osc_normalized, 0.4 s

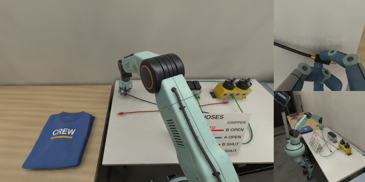R 609 150 35, 6 6 -100, 67 73 8, 19, tips 0 28 102, 12 2 143, -11 4 142. Base. Camera 50 193 670, 66 -15 -74, -22 -98 0

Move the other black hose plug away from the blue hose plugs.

[0.012, 0.029, -0.103, 0.000, 0.000, 0.000, 0.94, 0.000, 0.000, 0.000, 0.000, 0.000, 0.000, 0.000, 0.000, 0.000, 0.000, 0.000, 0.000]
